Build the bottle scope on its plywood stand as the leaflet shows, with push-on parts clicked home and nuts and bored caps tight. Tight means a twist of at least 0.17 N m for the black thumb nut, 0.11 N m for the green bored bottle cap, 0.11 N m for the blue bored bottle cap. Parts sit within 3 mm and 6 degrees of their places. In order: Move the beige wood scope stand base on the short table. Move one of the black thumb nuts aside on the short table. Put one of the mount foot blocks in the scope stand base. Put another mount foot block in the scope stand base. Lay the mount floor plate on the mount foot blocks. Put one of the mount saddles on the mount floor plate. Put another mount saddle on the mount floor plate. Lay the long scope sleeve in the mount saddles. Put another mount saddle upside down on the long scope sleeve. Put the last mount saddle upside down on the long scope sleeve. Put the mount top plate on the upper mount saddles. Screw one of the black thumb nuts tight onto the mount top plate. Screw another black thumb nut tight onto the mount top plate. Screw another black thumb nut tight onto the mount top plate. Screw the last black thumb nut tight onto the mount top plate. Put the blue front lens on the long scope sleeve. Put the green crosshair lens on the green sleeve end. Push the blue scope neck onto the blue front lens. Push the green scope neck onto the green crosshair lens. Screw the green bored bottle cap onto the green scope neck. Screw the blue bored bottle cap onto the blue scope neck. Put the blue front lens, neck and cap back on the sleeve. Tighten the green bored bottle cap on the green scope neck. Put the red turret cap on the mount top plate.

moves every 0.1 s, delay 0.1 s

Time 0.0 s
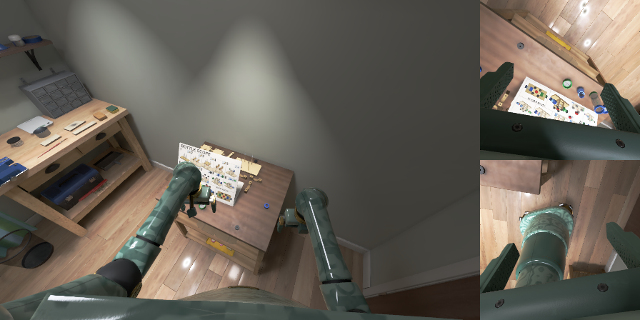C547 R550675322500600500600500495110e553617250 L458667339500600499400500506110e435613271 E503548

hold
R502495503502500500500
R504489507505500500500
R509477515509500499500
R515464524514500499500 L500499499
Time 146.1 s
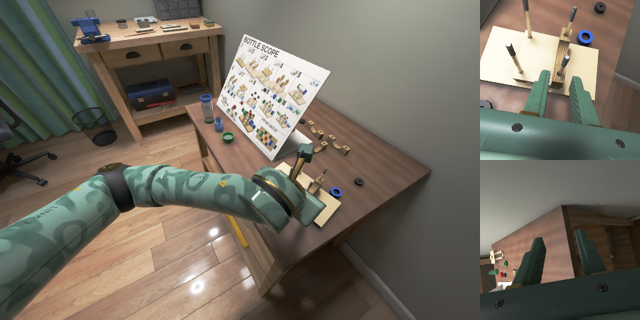C547 R643573301525564572538563432038e621577202 L536592313552571547566501425026e440571306 E503548

L501460499
L501474499
L500488500
L500496500
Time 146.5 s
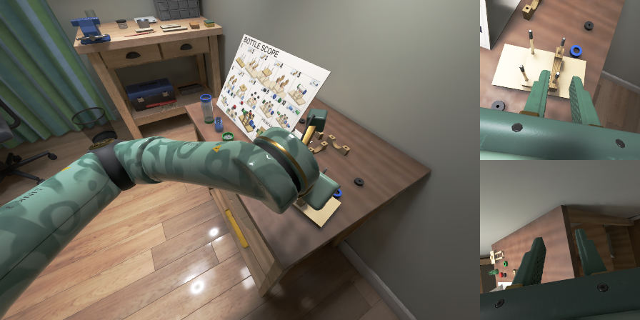C547 R643573301525564572537563432038e621577202 L536578313552571547566501425026e442562309 E503548

hold
hold
B500499500
B501491498
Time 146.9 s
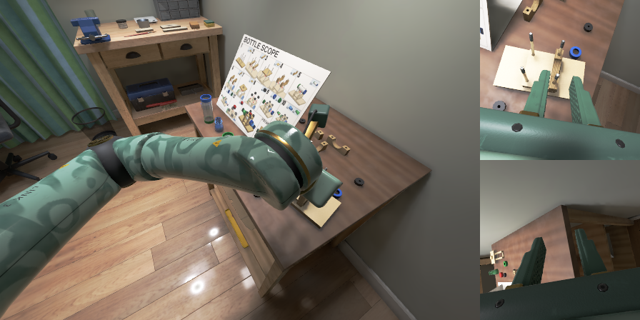C547 R643573301525565572537563432038e621577202 L536578313552571547566501425026e443562310 E503548

B503478495
B505467493
B506462492
B506464492
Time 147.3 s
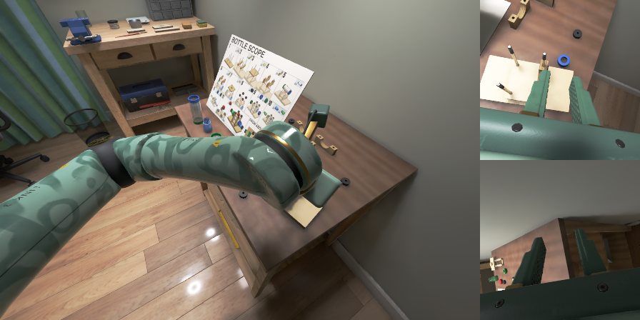C547 R643573301525565572537562431038e619577202 L536578313552571547566501425026e440562309 E503548

B504472494
B502485497
hold
hold
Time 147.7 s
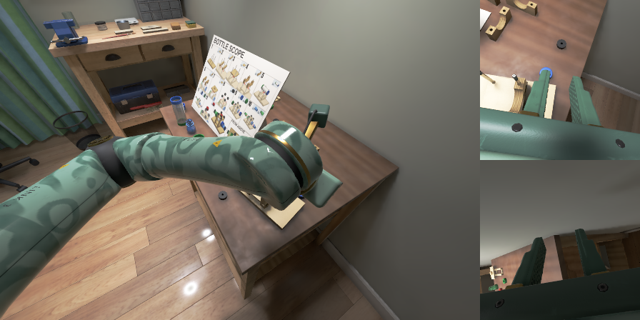C547 R642573301524565572537563432038e620577202 L536578313552572547566502425026e442562309 E503548

hold
hold
Re499503502
Re497510509
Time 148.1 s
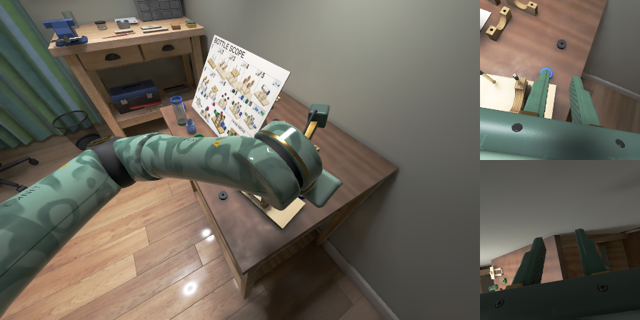C547 R643573301525565572537563432038e621577202 L536578313552571547566501425026e442562310 E503548

Re494518514
Re493520517
Re493519518
Re495513513
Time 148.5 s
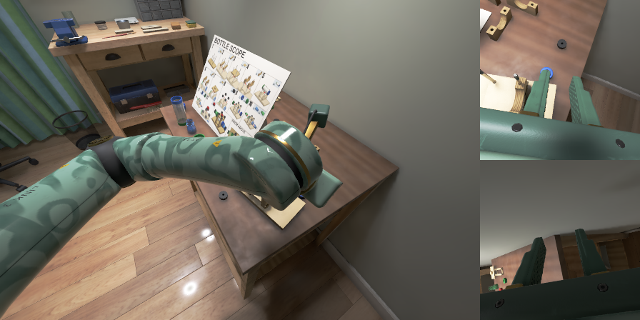C547 R643573301524564572538563432038e619584207 L536578313552571547566501425026e442562309 E503548

hold
hold
R499499500
R496501507499498499500
R491504517497495497500
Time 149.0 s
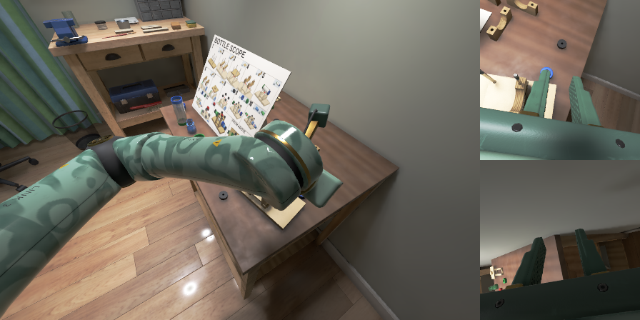C547 R642573301524564572538563432038e618587210 L536577313552571547566501425026e443562310 E503548

R483508531495491495500
R476511543494488493500e517482526
R472512551493486492500e520475533
R471512554492485491500e523464536
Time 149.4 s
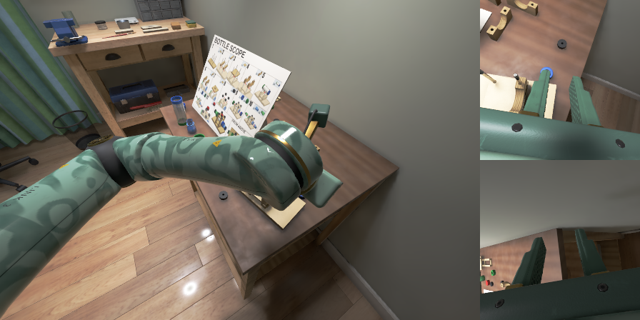C547 R634577317519569570553553434038e626578221 L536578313552571547566502425026e443562310 E503548

R473511547493486492500e519462534
R475510540494487493500e513468533
R477510537495486494503e502487538
R474511540494484493500e489511548
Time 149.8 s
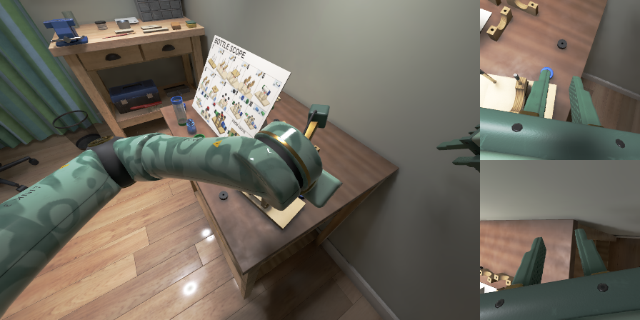C547 R624582335515574566569540440038e632566233 L536578313552571547566502425026e443562310 E503548

R468512543493481492495e479522556
R460512543493478492500e473520557
R453513542493476491500
R447513537493476491500
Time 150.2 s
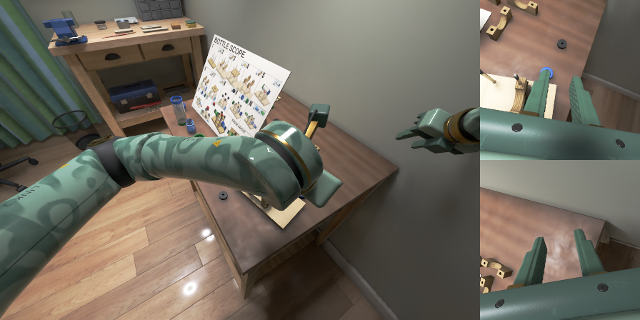C547 R608588355505581559589523462036e620573261 L536578313552571547566502425026e443562309 E503548

R443514532494476491500
R442513529495477493500
R441513526496479494500
R439513524497480494500
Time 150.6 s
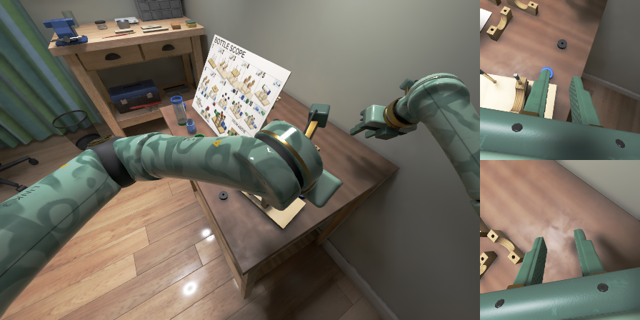C547 R584595369495586551599509493036e606575279 L536578313552571547566502425026e443562309 E503548

R439513523497481495500
R441512522497482496500
R444511520498483496500
R457508515499487497500
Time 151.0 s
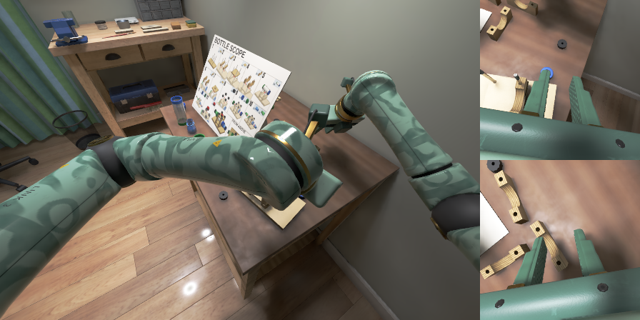C547 R559601379489589544598502521036e588574292 L536578313552571547566501425026e443562309 E503548

R472504509499491499500
R486501504500495500500
hold
hold
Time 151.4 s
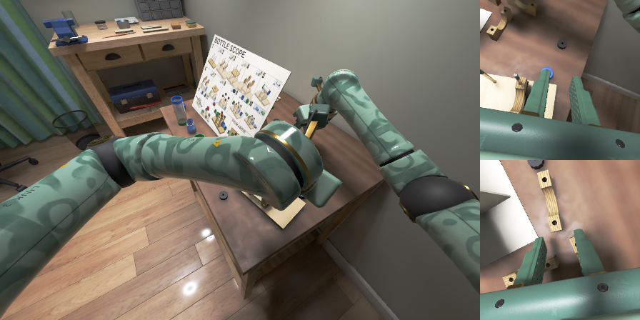C547 R549603383486590541595500532036e583572295 L536578313552571547566501425026e443562309 E503548

R500500499500500500500
R499500500
R498504502
R497509506500499500500
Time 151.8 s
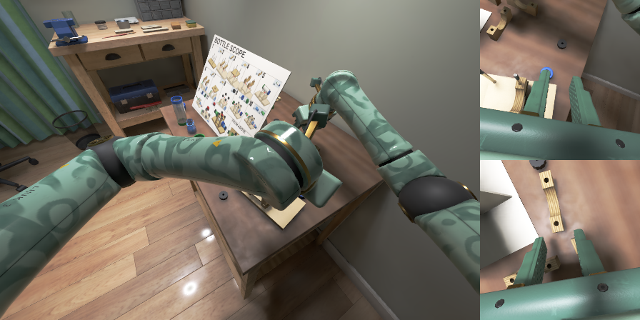C547 R549603383486590541595500532036e582572295 L536578313552571547566501425026e443562309 E503548

R495514509
R494517510500499500500
R495515509
R496512506
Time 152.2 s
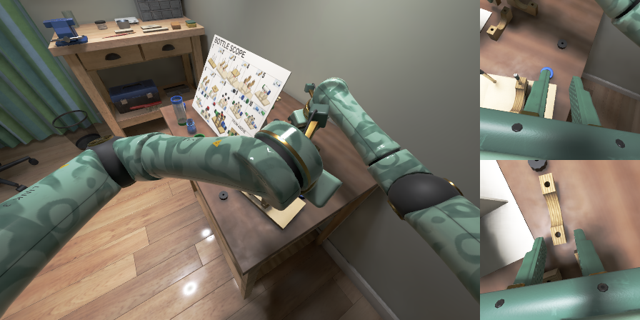C547 R547610387485590540594501534036e578572296 L536578313552571547566501425026e443562309 E503548

R498510505
R498509504
R499505502
R500501500
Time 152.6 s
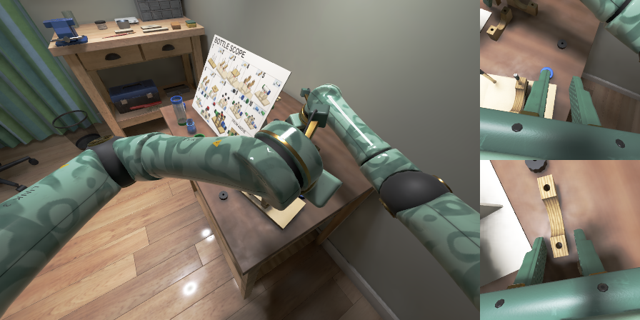C547 R546615389485590541594500534036e575572298 L536578313552571547566501425026e443562309 E503548

hold
R500499500501500500464
hold
R500499499
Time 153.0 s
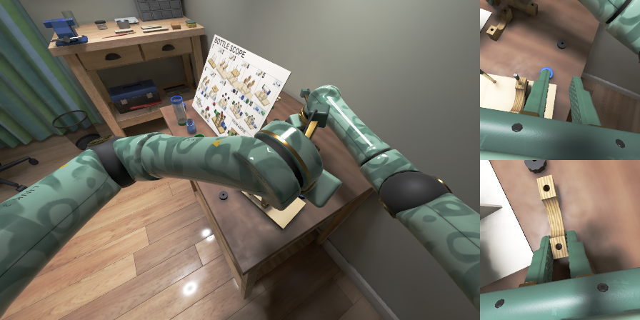C547 R546615389485590542594500534015e574572297 L536578313552571547566501425026e443562309 E503548

hold
hold
R500494500
R500489500
R500481499
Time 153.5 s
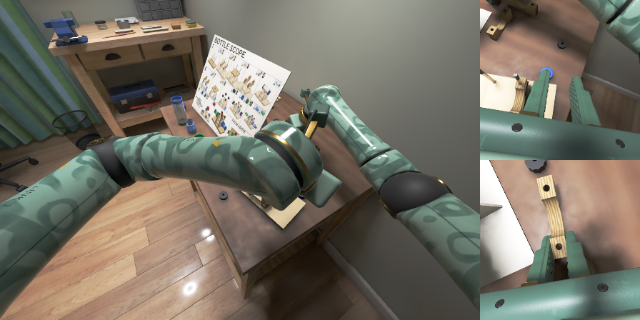C547 R546614389485590542594500534016e575572297 L536578313552571547566501425026e443562309 E503548

R500476499
R500478499
R499484500
R500492500
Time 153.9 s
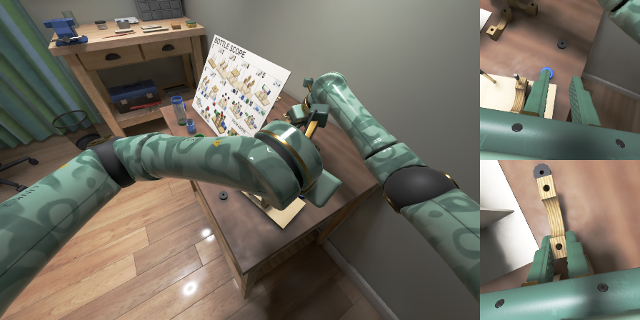C547 R546605389485590542594500534016e576569299 L536578313552571547566501425026e443562309 E503548

hold
hold
hold
hold
R499499500e506491501
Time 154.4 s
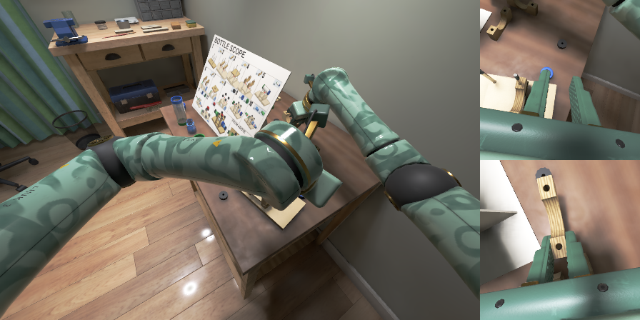C547 R546604389485590542594500534016e576568299 L536578313552571547566501425026e443562309 E503548

Re510486502
R500498499e511486502
Re511487502
Re508488502
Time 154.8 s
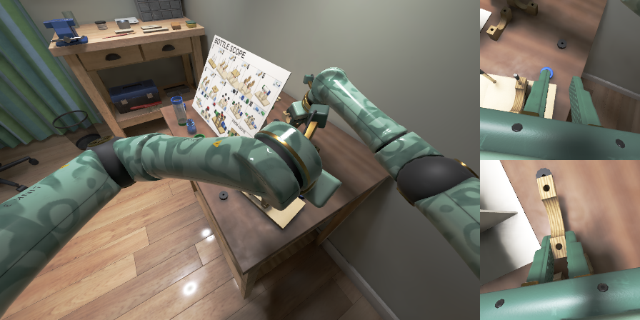C547 R545604390485590542594500533016e579564300 L536578313552571547566501425026e443562309 E503548

hold
hold
hold
R501494494499495499500
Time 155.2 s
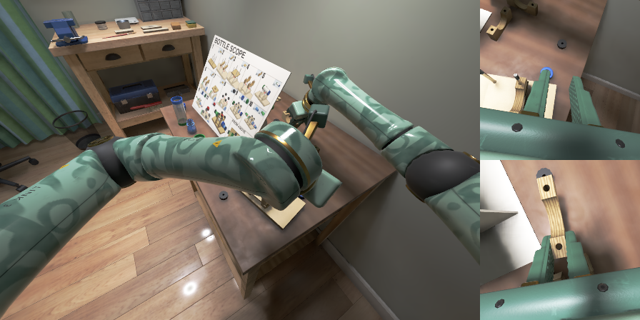C547 R546604390485590541594500534016e581561300 L536578313552571547566501425026e443562309 E503548

R501486488498490498500
R502475478497483497500
R503466469496475495500
R504460463494470494500
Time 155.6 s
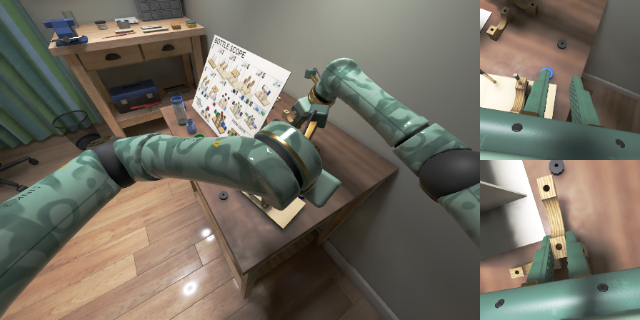C547 R546596383481591536586498552016e585560299 L536578313552571547566501425026e443562309 E503548

R504458460493468494500
R503465459494467494500
R501476460495466496500
R498487461495466498500
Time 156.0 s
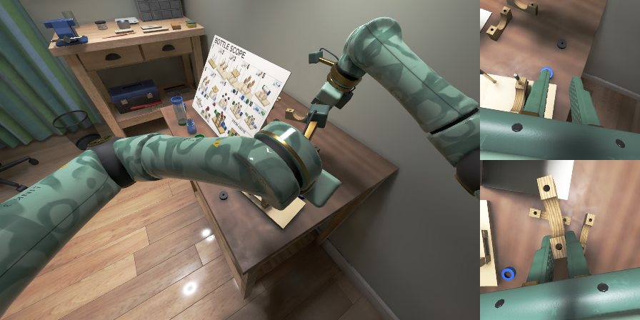C547 R548580364476596516546497589016e596552296 L536578313552571547566501425026e442562309 E503548

R493495463495466499500
R485498468495466501500
R478498473496466503500
R470499476497466504500
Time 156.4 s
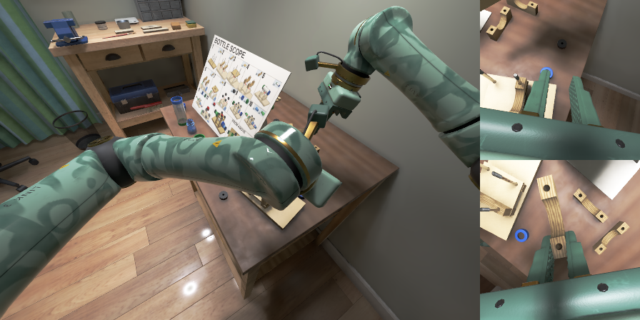C547 R542578350471596496497503600016e596551296 L536578313552571547566501425026e442562309 E503548

R464499478497466505500
R458499480498467507500
R455500481498468509500
R460501483498473508500
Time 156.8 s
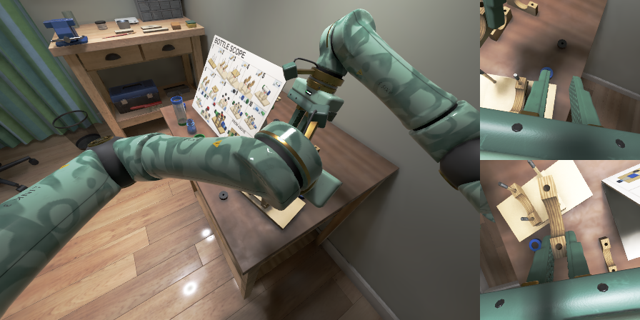C547 R527578342468593480453503588016e589552299 L536578313552571547566501425026e443562309 E503548

R468503486499479507500
R481509492500488504500
R493513497500496502500
R499509499
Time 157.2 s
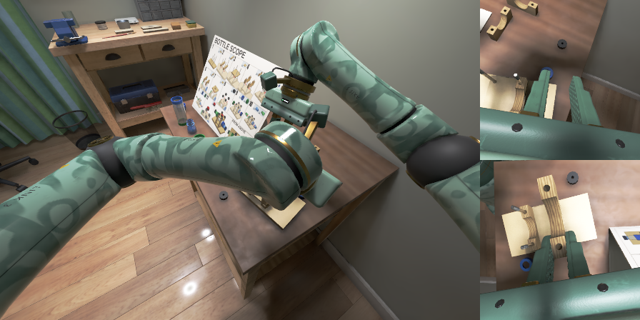C547 R516582337467590470432500573016e578556302 L536578313552571547566501425026e443562309 E503548

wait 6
R500499499
hold
hold
R500501497500499500500
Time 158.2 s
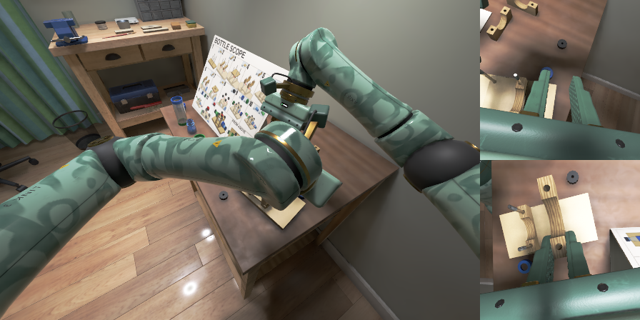C547 R516583337467589470432500573016e579557302 L536578313552571547566501425026e442562309 E503548

R501503494499499499500
R501505494
R500505496
R500505498500499500500
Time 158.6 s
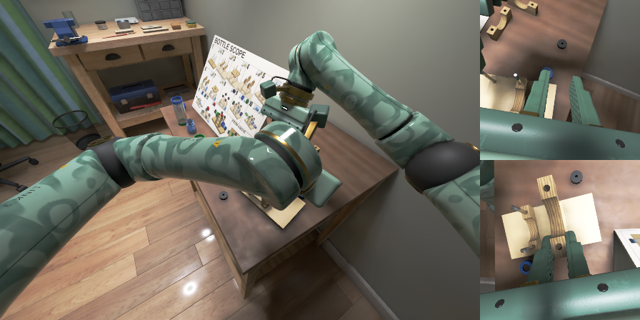C547 R516584335468589469431501573016e579558301 L536578313552571547566501425026e442562309 E503548

R500505499
R500505499e498508499
R500505499
hold
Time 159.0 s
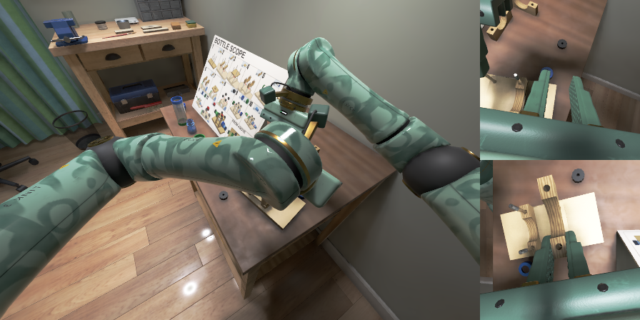C547 R516587335468589468431501572016e579561301 L536578313552571547566501425026e443562309 E503548

hold
hold
R500507500
R500516500
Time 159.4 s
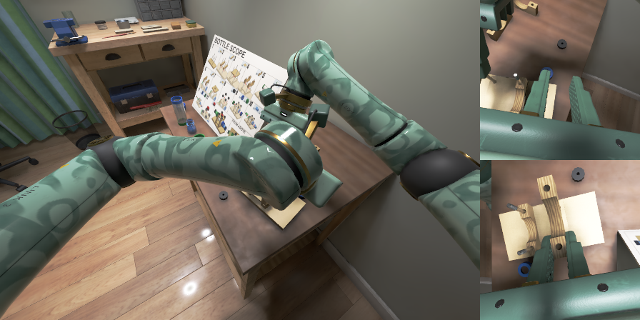C547 R516588335468590469431501572016e579561301 L536578313552571547566501425026e443562309 E503548

R500523499
R500527499
R500527499
R500524500
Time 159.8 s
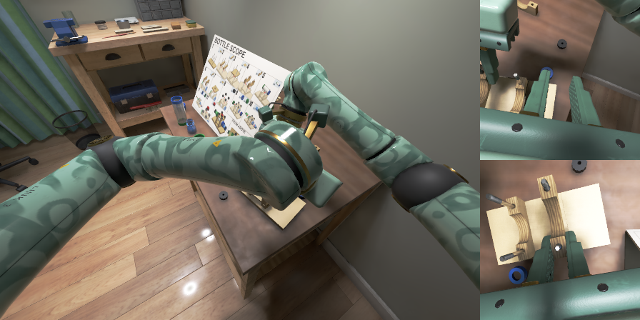C547 R516598335468589468431501572016e578567299 L536578313552571547566501425026e443562309 E503548

R500517500
R499509499500500500515
R500504499500500500510
hold
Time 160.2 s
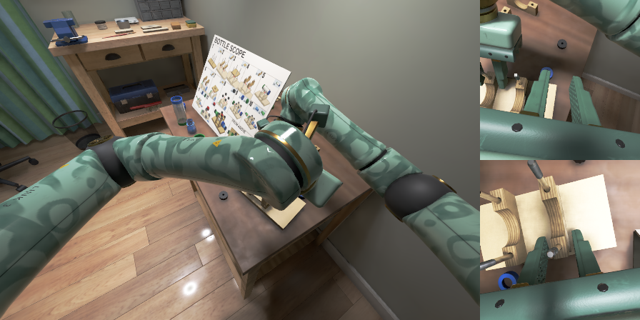C547 R516605335468589468430501572027e577573297 L536578313552571547566501425026e443562309 E503548

hold
hold
hold
R502492502
R505483505
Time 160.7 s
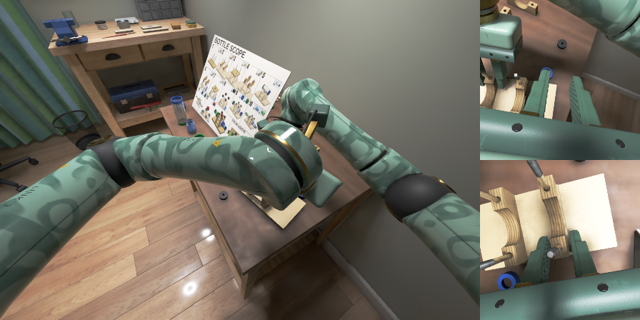C547 R516605335468589468430501572026e577573297 L536578313552571547566501425026e443562309 E503548

R509474508
R511468510
R512464510
R511464507501501501500e506477505
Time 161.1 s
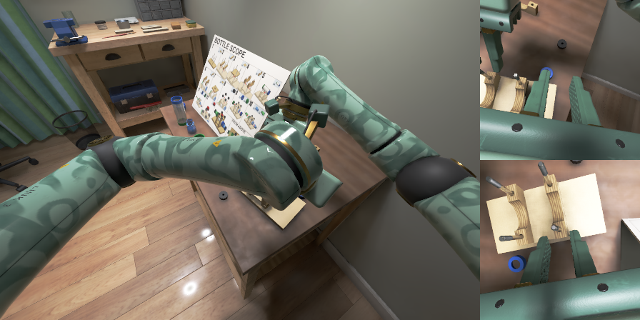C547 R521591340468589468431501572026e579561300 L536578313552571547566501425026e443562309 E503548

R506467494504501502500
R501469481507502503500
R499469472509502503500
R500470471510501504500
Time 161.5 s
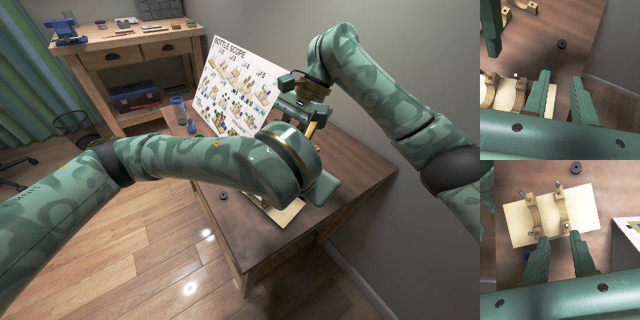C547 R522577333464591478433491573026e588557298 L536578313552571547566501425026e442562309 E503548

R505477491513503505500
R511486516517506507500e509516491
R514492538520510510500e500530490
R517497551522513513500
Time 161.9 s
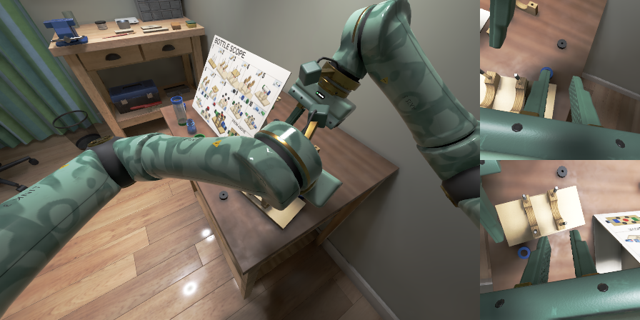C547 R525570336456590500439470574026e593560295 L536578313552571547566501425026e442562309 E503548

R518507553523514514500
R517519549522515513500
R515531540520513511500
R513538532517511509500e473552472
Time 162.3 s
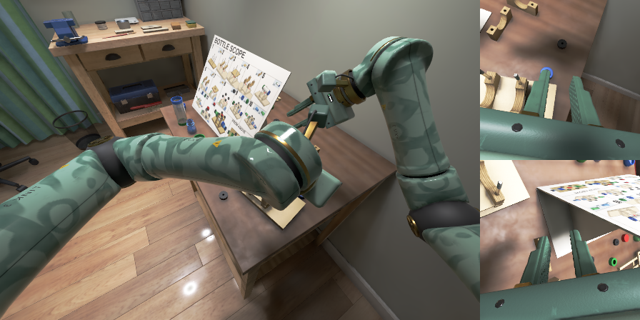C547 R533575358443573536464437569026e588579289 L536578313552571547566501425026e442562309 E503548

R509531522512509506500
R505521513508506504500
R502509506
R501503502502501500500
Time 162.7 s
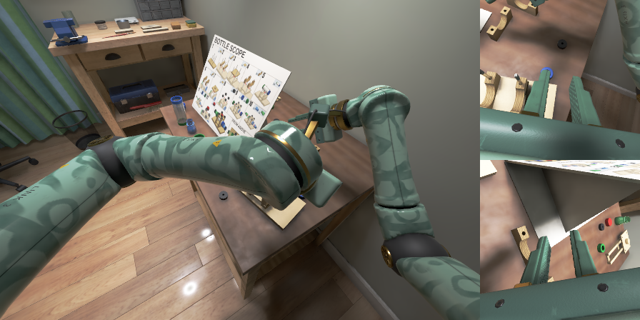C547 R536587366441561553477425561026e579595279 L536578313552571547566501425026e443562309 E503548

R500500500
hold
hold
hold
L496498505499497498500
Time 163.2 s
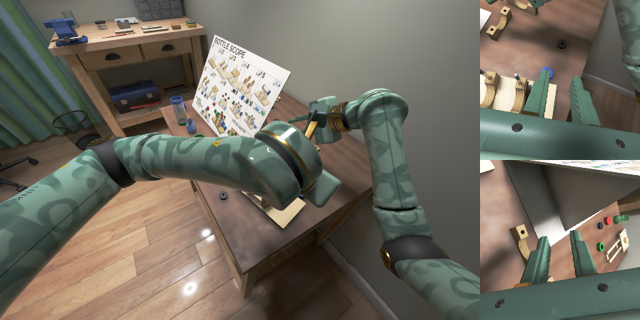C547 R536587366442561554477424561026e579595279 L536578313552571547566501425026e443562309 E503548

L491497512497492495500
L483494523493486491500
L477492532491481488500
L472491539489477485500
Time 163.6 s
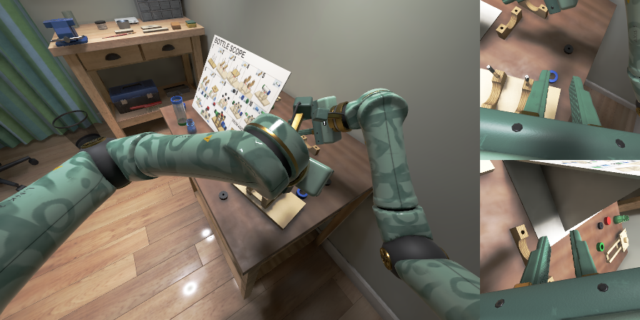C547 R536587366442561554477424561026e579595279 L532576319552570549574492433026e438563309 E503548

L470491542488474483500
L470490543488473483500e479508495
L470490542488474484500
L469491542489474484500
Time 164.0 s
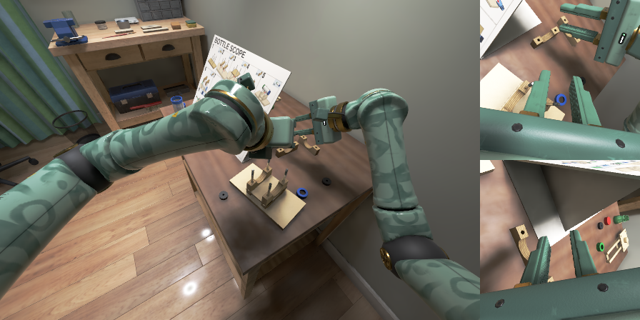C547 R536587366442561554477424561026e579595279 L520573337548568556588463469026e427566308 E503548

L468492542489474483507
L470493540489474482500
L472494536490475482513
L473496533491475481500
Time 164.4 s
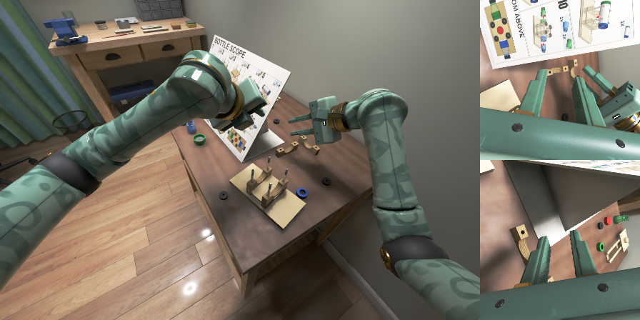C547 R536587366442561554477424561026e579595279 L506569355542567561579439512033e421567306 E503548

L474497532492475480512
L474498531492475480500
L474499531492475479512e500509496
L473499529493476479500e500509496
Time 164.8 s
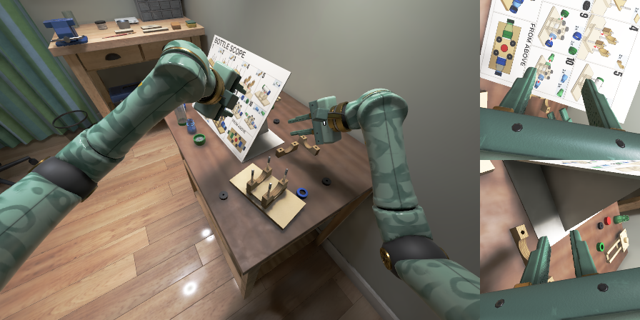C547 R536587366442561554477424561026e579595279 L493568372536564568541424550069e418570304 E503548

L472499526493476480500e499507497
L471498523493476479500
L473498519494477477500
L472498516495476477500
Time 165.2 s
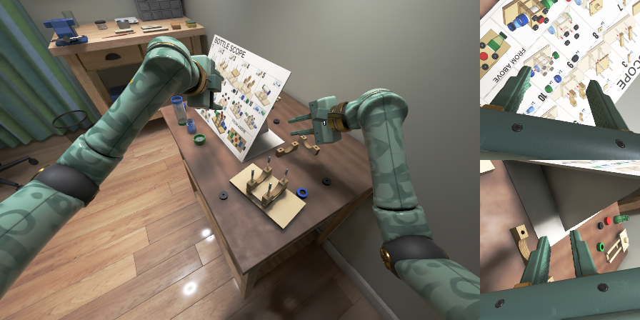C547 R536587366442561554477424561026e579595279 L482568382531562572501424565070e418572303 E503548

L471499515496477477500
L470502514496477477500
L468505512495477477500
L466509512496478476500
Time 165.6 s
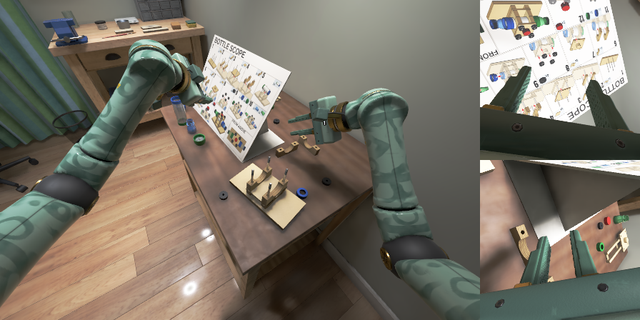C547 R536587366442561554477424561026e579595279 L468569390524557578447440560070e416578300 E503548

L463514512498479475500
L461517512498479475500
L462518511498479475500
L465518509498481476500
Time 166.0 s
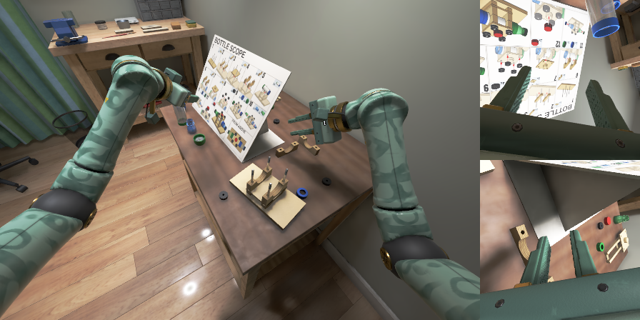C547 R536587366442561554477424561026e579595279 L454574395519553582416466542070e414583295 E503548

L467517508499482479500
L475512506499486485500
L486507503499492491500
L494503501500496496500
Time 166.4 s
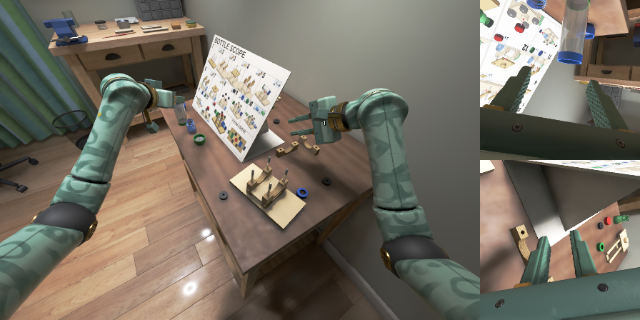C547 R536587366442561554477424561026e579595279 L440582399514550585402496518070e414588291 E503548

hold
L500499500500500500500
hold
L500499499
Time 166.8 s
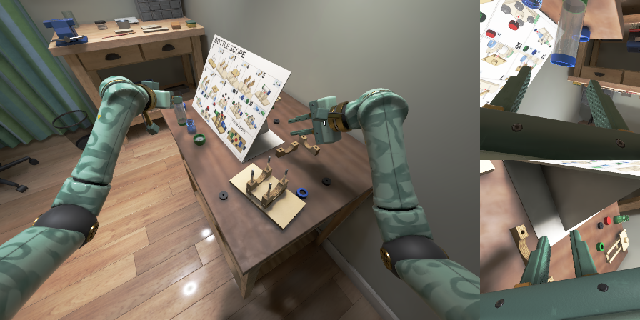C547 R536587366442561554477424561026e579595279 L438583399513550586401500515070e414589291 E503548

L500500500
L500504506
L501508514
L502513521
